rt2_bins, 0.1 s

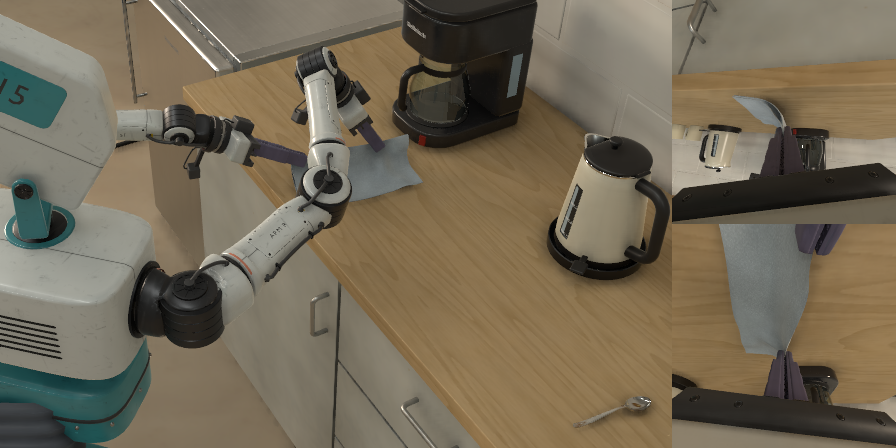R 709 -380 939, 37 -40 -84, 80 60 7, 2. L 613 -245 940, 45 -76 -46, 78 59 -21, 3. Camera -941 -681 2126, 75 17 -64, 25 -97 3

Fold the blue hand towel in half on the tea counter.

0 133 133 123 131 126 128 250 133 134 124 130 127 128 249
